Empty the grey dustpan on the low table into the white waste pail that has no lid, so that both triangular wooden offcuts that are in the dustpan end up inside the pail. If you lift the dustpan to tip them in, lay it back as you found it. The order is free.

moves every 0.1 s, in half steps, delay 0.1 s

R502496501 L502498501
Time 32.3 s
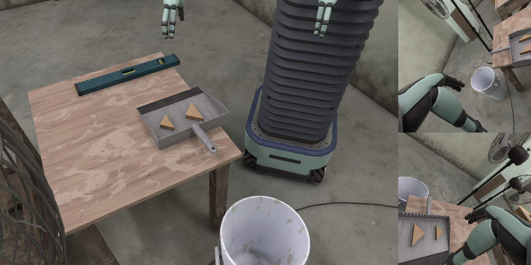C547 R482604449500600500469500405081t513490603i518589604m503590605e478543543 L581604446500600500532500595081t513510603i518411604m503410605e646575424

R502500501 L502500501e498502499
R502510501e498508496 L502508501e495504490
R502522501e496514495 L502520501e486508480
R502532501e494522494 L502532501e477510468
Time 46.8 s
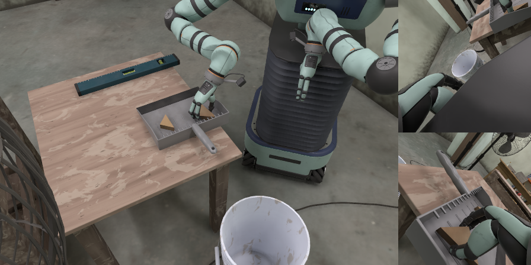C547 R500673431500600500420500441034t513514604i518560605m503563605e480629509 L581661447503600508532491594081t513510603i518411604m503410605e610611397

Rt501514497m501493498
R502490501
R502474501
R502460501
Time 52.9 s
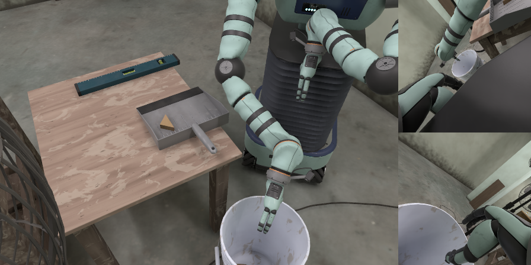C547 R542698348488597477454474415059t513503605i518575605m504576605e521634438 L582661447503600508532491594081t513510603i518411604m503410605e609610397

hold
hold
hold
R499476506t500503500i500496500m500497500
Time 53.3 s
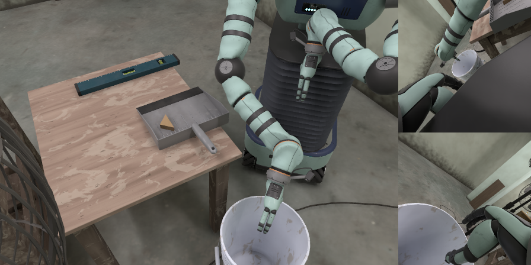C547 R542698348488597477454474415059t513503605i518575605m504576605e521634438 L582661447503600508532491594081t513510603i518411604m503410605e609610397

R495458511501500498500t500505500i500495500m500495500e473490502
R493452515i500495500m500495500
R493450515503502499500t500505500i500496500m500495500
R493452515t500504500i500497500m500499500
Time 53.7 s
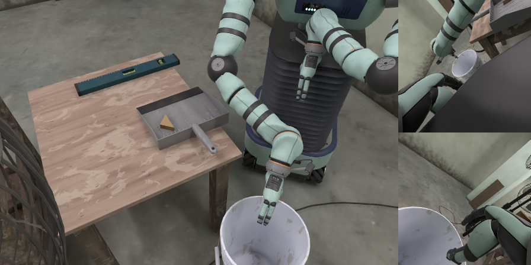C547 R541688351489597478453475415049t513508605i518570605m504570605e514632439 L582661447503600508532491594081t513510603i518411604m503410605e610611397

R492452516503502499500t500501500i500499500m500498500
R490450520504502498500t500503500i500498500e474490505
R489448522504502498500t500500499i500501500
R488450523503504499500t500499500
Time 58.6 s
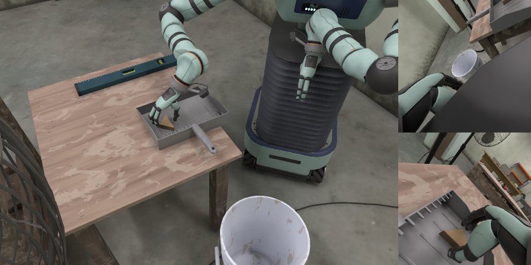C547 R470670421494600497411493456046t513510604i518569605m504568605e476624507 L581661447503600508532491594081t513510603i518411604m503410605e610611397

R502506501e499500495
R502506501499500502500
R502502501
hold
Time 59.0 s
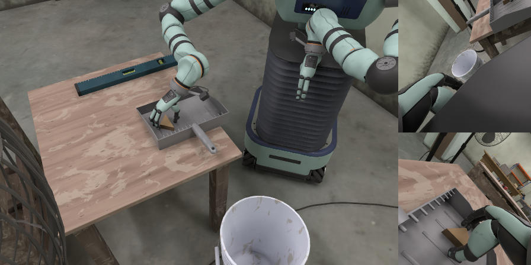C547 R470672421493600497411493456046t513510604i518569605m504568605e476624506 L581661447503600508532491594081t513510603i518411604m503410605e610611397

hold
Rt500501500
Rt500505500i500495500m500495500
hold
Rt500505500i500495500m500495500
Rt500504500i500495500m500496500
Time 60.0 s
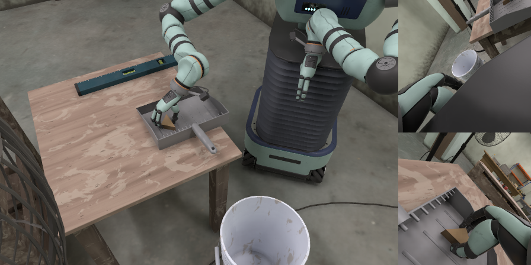C547 R470672421493600497411493456028t513518605i518559605m504559605e476624506 L581661447503600508532491594081t513510603i518411604m503410605e610611397

Rt500502500i500499500m499500500
Rt500507499i500496499m500499500
Rt501513497i500493498m500497499
Rt501514497i500492498
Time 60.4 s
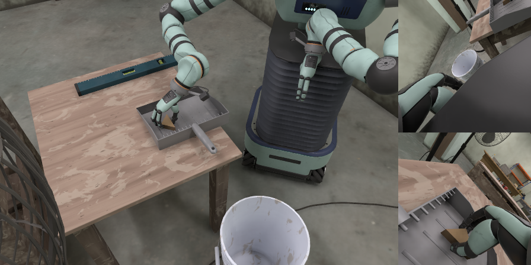C547 R470672421493600497411493456026t513520605i518557605m503559605e476624506 L581661447503600508532491594081t513510603i518411604m503410605e610611397

Rt501514497i499491498m500493498
R502484501
R503468502
R505458503m501494498
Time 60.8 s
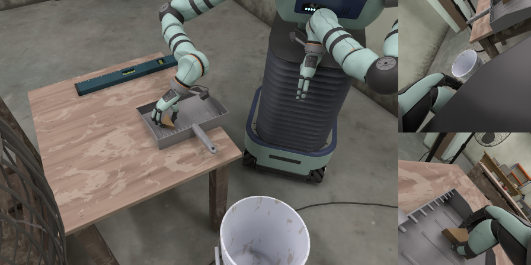C547 R470669421493600497411493456024t513520605i518556605m503558605e475623507 L581661447503600508532491594081t513510603i518411604m503410605e610611397

R507456504
R508458502
R508462498
R514462492500498500500
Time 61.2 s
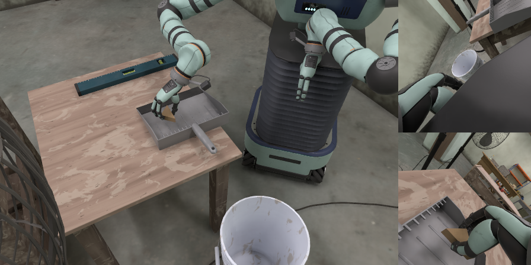C547 R472660422493600497411493456024t513520605i518556605m503558605e474621506 L581661447503600508532491594081t513510603i518411604m503410605e610611397

R520462491500496500500e492492479
R528460484500494500500
R537462478500490500500
R544470473500490500500
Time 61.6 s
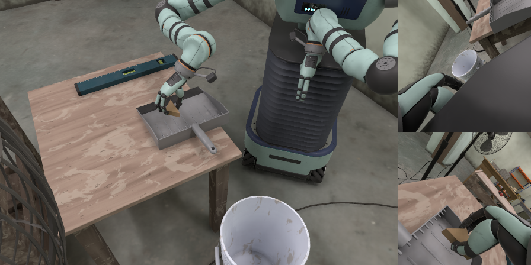C547 R478653418494600496413493451024t513520605i518556605m503558605e473620500 L581661447503600508532491594081t513510603i518411604m503410605e610611397

R548482471500490500500
R549490469500488500500
R550496467500488500500
R554498465500488500500
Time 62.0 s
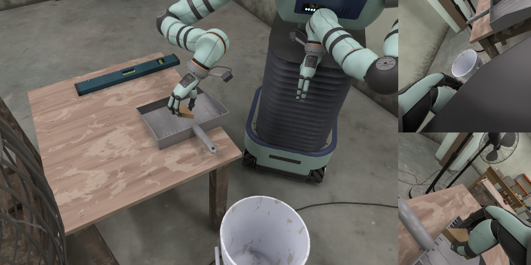C547 R488651411494600496418492444024t513520605i518556605m503558605e475625490 L581661447503600508532491594081t513510603i518411604m503410605e610611397

R557498460500486500500
R558498458499486502500
R561498457497486501500
R562498456497484501500
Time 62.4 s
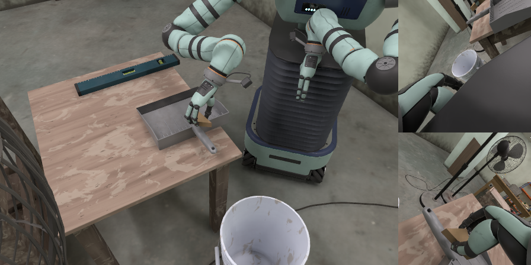C547 R501651401493600495424491436024t513520605i518556605m503558605e481630478 L581661447503600508532491594081t513510603i518411604m503410605e610611397

R561500453497484501500
R562500448496484502500e528506442
R563500447496484502500
R560500447497486501500t500514496
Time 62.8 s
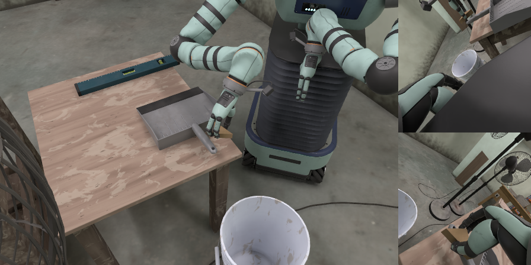C547 R514652390492599492432489427024t513520605i518556605m503558605e488633466 L581661447503600508532491594081t513510603i518411604m503410605e610610397

R554498449497486501500
R547502449496488502500e522490452
R543510449495488501500
R539520447495488501500
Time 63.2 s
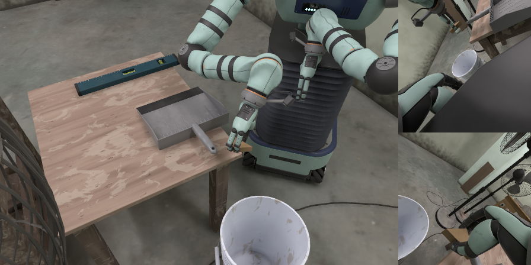C547 R525654378491599490440487421024t512520604i518556605m503558605e494632455 L581661447503600508532491594081t513510603i518411604m503410605e610610397

R539530447496490502500
R537538447495490501500
R532542451493490503500
R526544457493492503500e521492473
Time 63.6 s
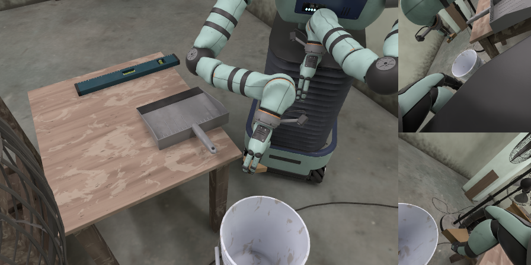C547 R533663366490598486446483417024t512521604i518556605m503559605e501631447 L582661447503600508532491594081t513510603i518411604m503410605e610610397

R523544462495492501500
R518542466495494501500
R515542472495496501500
R513540475496496500500
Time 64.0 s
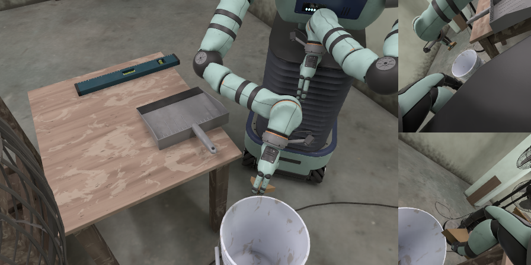C547 R538673357488598483450479416024t512521604i518556605m503559605e506631443 L582661447503600508532491594081t513510603i518411604m503410605e610610397

R512540479496496500500
R512540484
R509540485497498501500e523500486
R509540485497498501500
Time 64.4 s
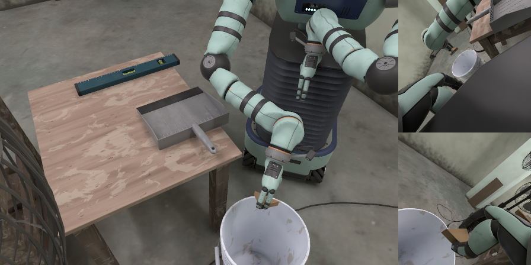C547 R540683353488597480453477415024t512521604i518556605m503559605e511632440 L582661447503600508532491594081t513510603i518411604m503410605e610610397

R506538487497498501500
R505538491497498501500
R505538491497498501500
R504536493497498501500
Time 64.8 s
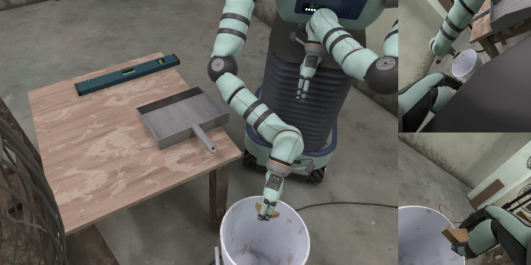C547 R541692350488597479454475415024t512521604i518556605m503559605e517633439 L582661447503600508532491594081t513510603i518411604m503410605e609610397

R506534494497500501500
R502524497497500501500
hold
hold
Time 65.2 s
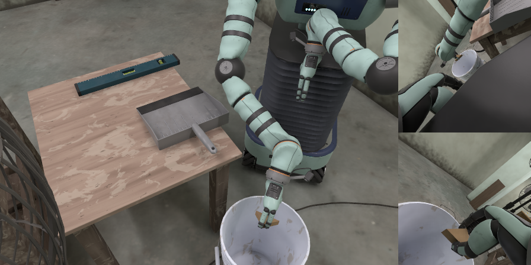C547 R542698349488597477454474415024t512521604i518556605m503559605e521634438 L582661447503600508532491594081t513510603i518411604m503410605e609610397

hold
Rt501512497m501493498
R502496501t501506499i500496499m501497499
Rt500499500i500501500m500501500
hold
Rt500499500i500502500m500502500
Rt500499500i500502500m500502500
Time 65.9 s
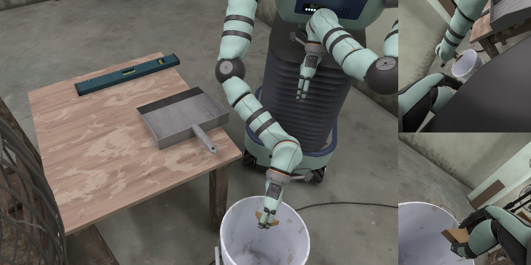C547 R542698348488597477454474415028t512519604i518557605m503560605e521634438 L582661447503600508532491594081t513510603i518411604m503410605e610610397

Rt500497500i500503500m500503500
Rt500492500i500510500m500508500
Rt500487500i500515500m500513500
Rt501483500i500518500m500516500
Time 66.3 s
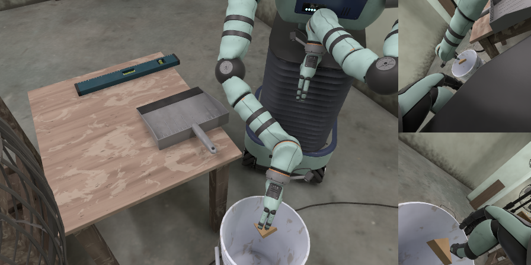C547 R542698348488597477454474415039t512514605i518564606m503566606e521634438 L582661447503600508532491594081t513510603i518411604m503410605e610610397

Rt501482500i500518500m500517500
Rt501483498i500514499m501516499
Ri500508498
Rt500495499i500504499m500505500
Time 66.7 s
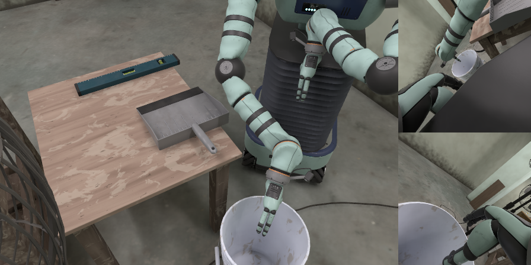C547 R542698348488597477454474415081t513493604i518586605m503587605e521634438 L582661447503600508532491594081t513510603i518411604m503410605e610610397

hold
hold
hold
hold
hold
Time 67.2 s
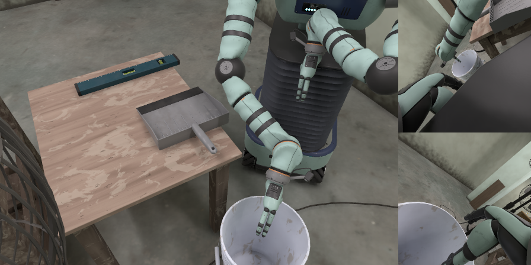C547 R542698348488597477454474415081t513490603i518588605m503589606e521634438 L582661447503600508532491594081t513510603i518411604m503410605e610610397

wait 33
R501478505e491492495
R500460507503500499500
R498452508
R498448511504500498500
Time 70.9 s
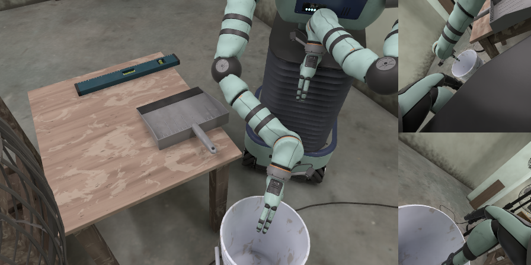C547 R542692350488597478454475415081t513490603i518588605m503589606e517632438 L582661447503600508532491594081t513510603i518411604m503410605e610610397

R497444512504500498500
R496438514504500498500
R494434517505500499500e470486503
R493432524507500497500
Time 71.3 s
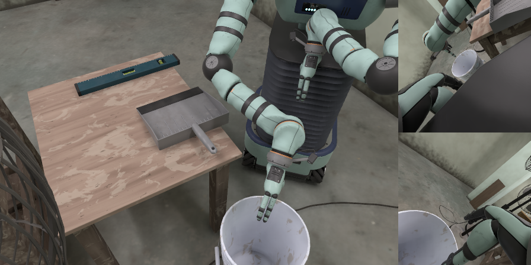C547 R541679353490598481454479414081t513490603i518588605m503589606e510630440 L582661447503600508532491594081t513510603i518411604m503410605e610611397

R491430527507502497500
R491432530507502497500e474486508
R490434536507500497500
R488436539507500497500
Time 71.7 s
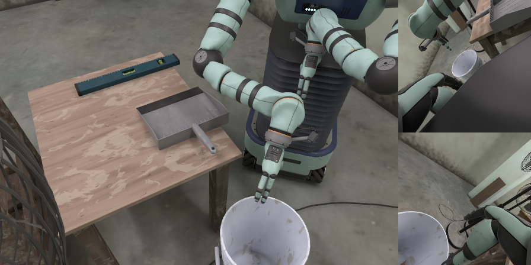C547 R539664360493599486453484413081t513490603i518588605m503589606e503628443 L582661447503600508532491594081t513510603i518411604m503410605e610610397

R488442539508500498500
R491446539508500498500
R492454537507500497500e481492507
R493462535507502497500
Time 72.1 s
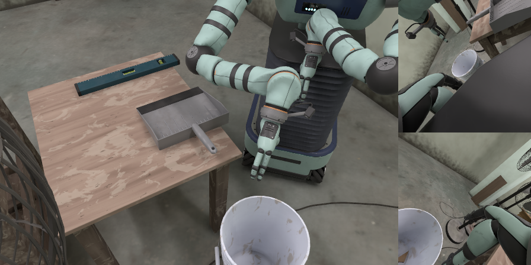C547 R536653368495599490453489412081t513490603i518588605m503589606e498627446 L582661447503600508532491594081t513510603i518411604m503410605e610611397

R494468534505502499500
R494472529505500499500
R496482519
R500492507
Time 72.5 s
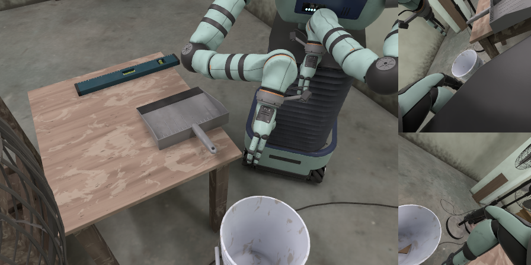C547 R535648374496600494453493412081t513490603i518588605m503589606e495627448 L582661447503600508532491594081t513510603i518411604m503410605e610610397

hold
hold
hold
hold
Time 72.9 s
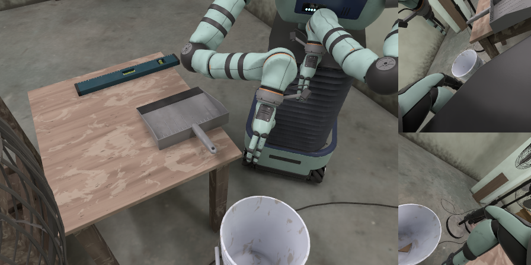C547 R535648374496600494453493412081t513490603i518588605m503589606e496627447 L582661447503600508532491594081t513510603i518411604m503410605e610610397

hold
hold
hold
hold
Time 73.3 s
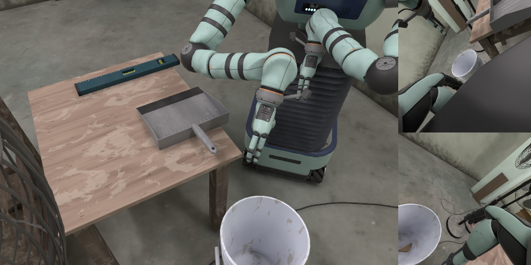C547 R535648374496600494453493412081t513490603i518588605m503589606e496627447 L582661447503600508532491594081t513510603i518411604m503410605e610610397

hold
hold
hold
hold
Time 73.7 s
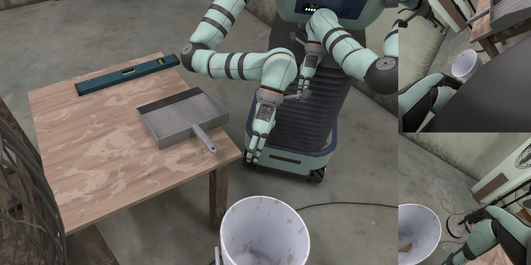C547 R535648374496600494453493412081t513490603i518588605m503589606e496627447 L582661447503600508532491594081t513510603i518411604m503410605e610610397

done
